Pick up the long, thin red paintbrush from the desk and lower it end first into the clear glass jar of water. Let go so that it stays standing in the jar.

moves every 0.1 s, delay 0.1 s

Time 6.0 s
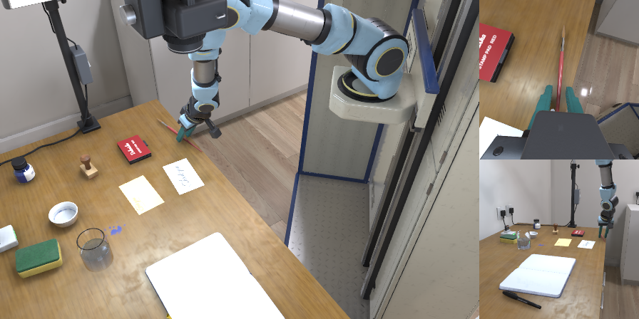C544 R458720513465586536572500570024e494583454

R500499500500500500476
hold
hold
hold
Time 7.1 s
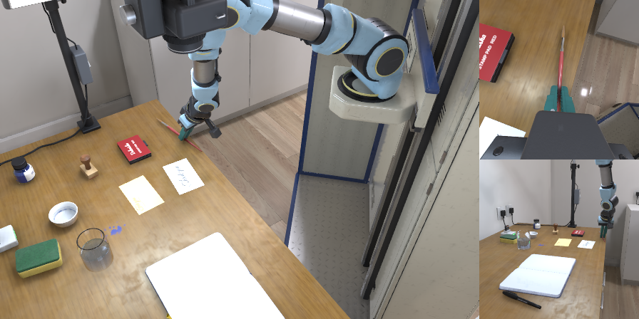C544 R457718513465586536572500570006e495580454

R498467491497502497500
R495461484496503496500
R493457477495505495500
R491457470493506494500
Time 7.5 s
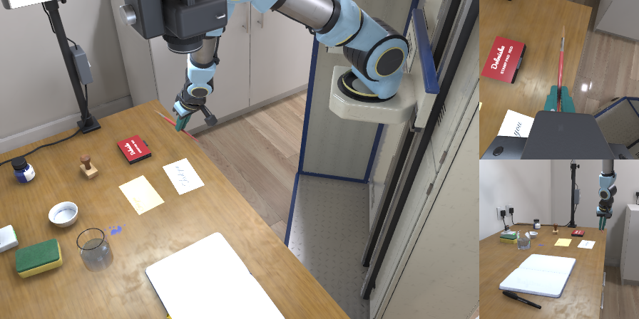C544 R456703507471590533575500566006e505563457

R489460465492507494500
R488464461492507493500
R487468457492507493500
R486471455491507494500
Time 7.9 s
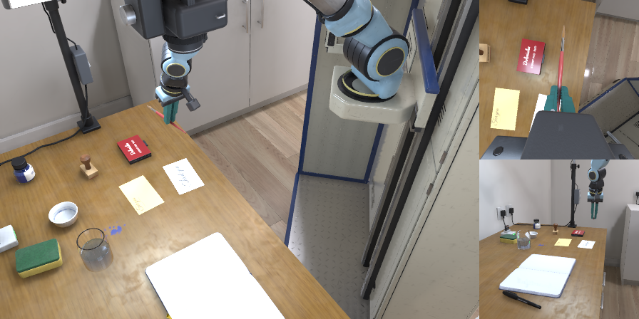C544 R451686491482595525581500558006e515553458

R486473454490508494500
R486476452490508494500
R485479451490508494500e496503501
R485481450489508494500
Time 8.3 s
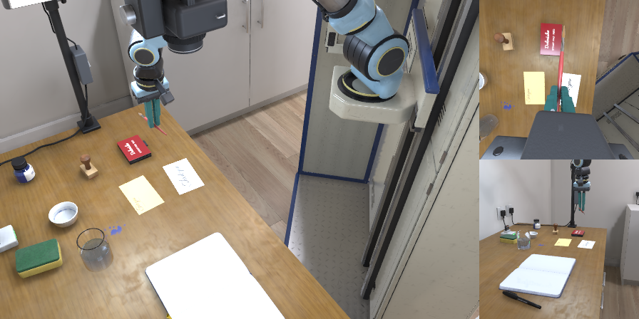C544 R444675470493599512588500548006e516553457

R484482451489508495500
R484484449489509495500
R484486447488509495500
R484488447488509496500
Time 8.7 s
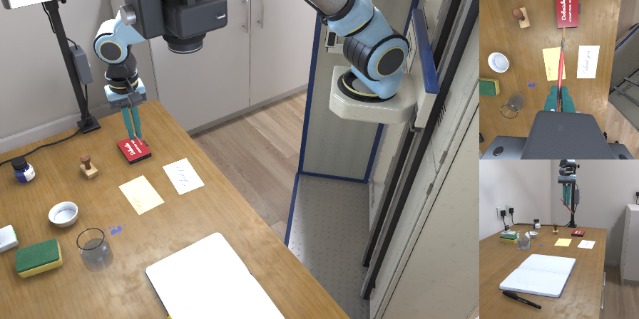C544 R437668448502600496593499536006e511557455

R484488447488509497500
R484489447487509497500
R483491447487509497500
R483493446487509498500
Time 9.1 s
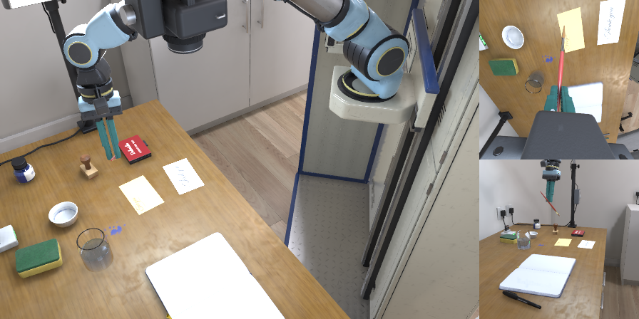C544 R429663425506597478597499524006e506565452

R483495445487509498500
R483496446486509498500
R484498448486509499500
R486500454487509500500
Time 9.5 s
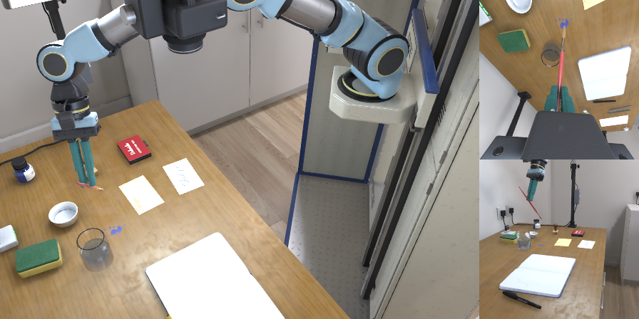C544 R422662401505591459599499510006e500575449

R488502461489508500500
R491503473492506500500
R494502482494504501500
R498500492
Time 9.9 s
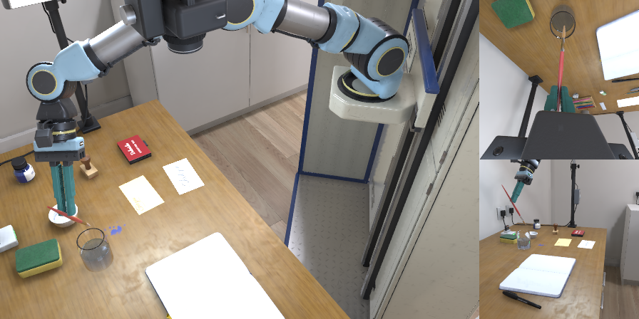C544 R417663386501584446600499500006e497580447

R500499498
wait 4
R501499501
hold
hold
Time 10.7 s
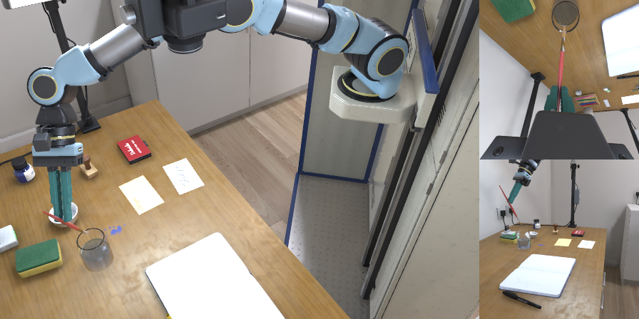C544 R416663384499583445600500499006e497580447

R501505502
R501512504
R501519505500501499500
R501523506
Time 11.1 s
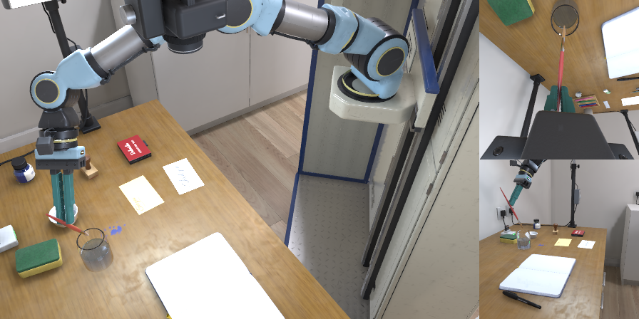C544 R416668386500583445600500499006e496582448

R501527508
R500528509
R501528508
R501526507
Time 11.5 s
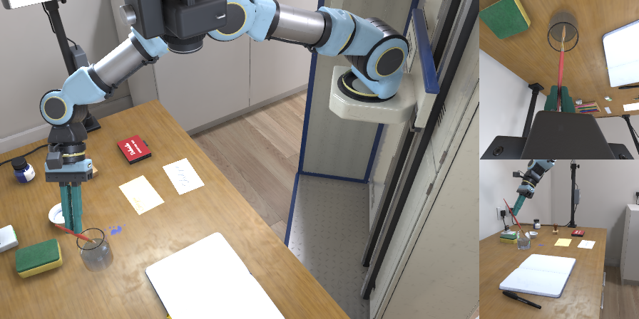C544 R417681389500583445600499498006e493587449

R500521507
R500517506
R500511504
R501507502
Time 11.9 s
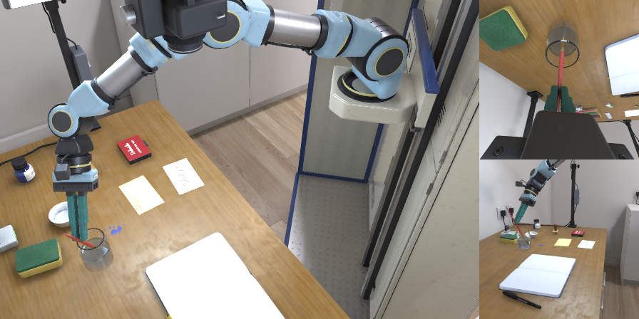C544 R416689391500583445600499498006e491591450

hold
hold
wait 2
R501499500500500500516
hold
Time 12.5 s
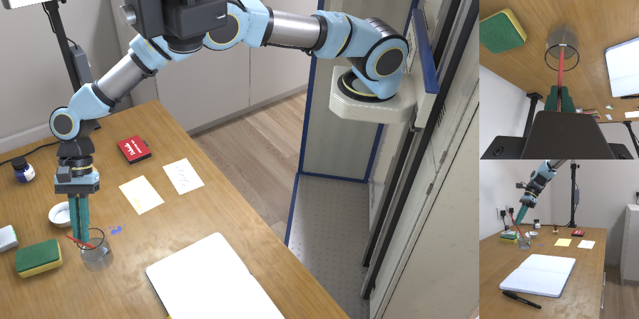C544 R417689391500583445600499498009e491591450

hold
R500499501
R500498501500500500514
R500493504
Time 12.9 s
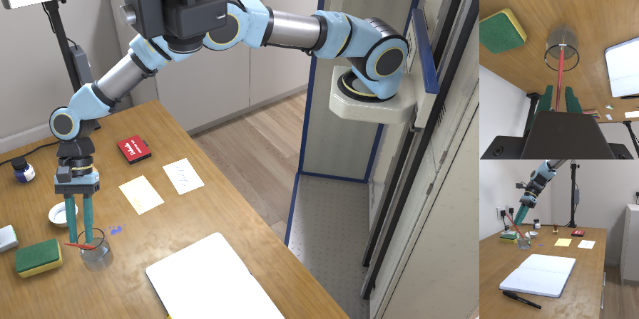C544 R417689392500583445600499498031e491591450

R501486507500500500516
R501478511
R501471513500500500513
R500463513
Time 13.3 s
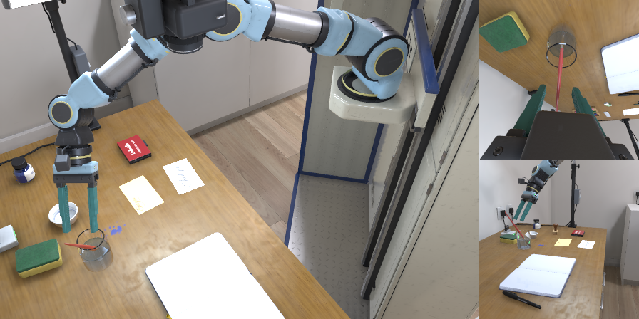C544 R417681396500583445600499498055e493585453

R501459512500500500514
R501460509
R501466506500499500514
R501476503
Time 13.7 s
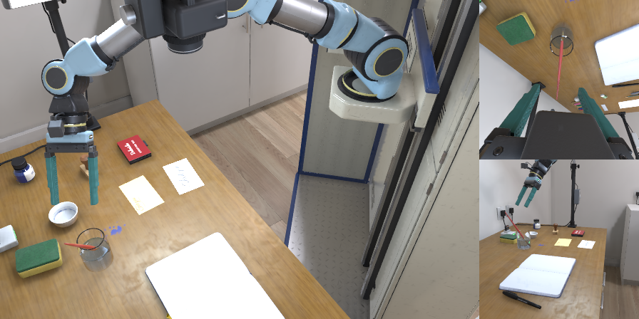C544 R417665400500583445600499499078e497576455

R500484502
R500491501
hold
hold
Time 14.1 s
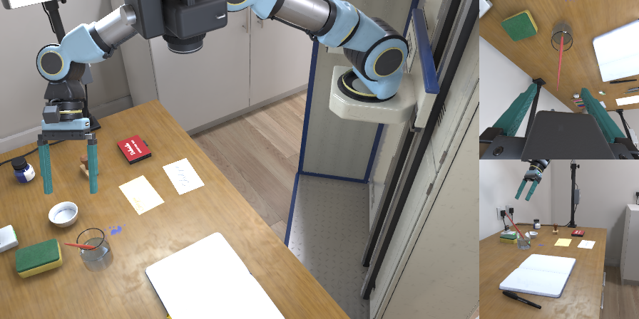C544 R417660400500583445600499499080e498574456

hold
hold
R501499500
hold
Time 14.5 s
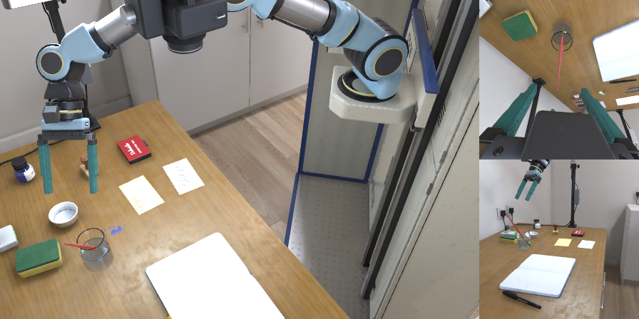C544 R417660400500583445600499499080e498574456

hold
hold
hold
hold
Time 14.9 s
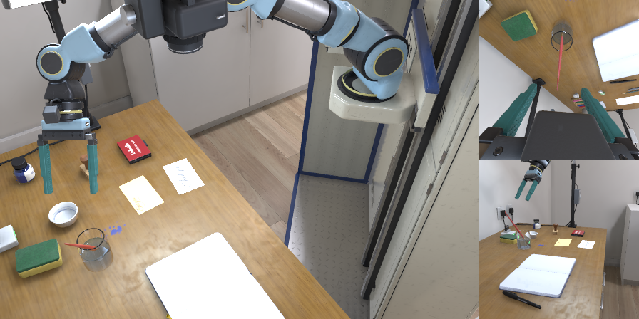C544 R417660400500583445600499499080e498574456

done
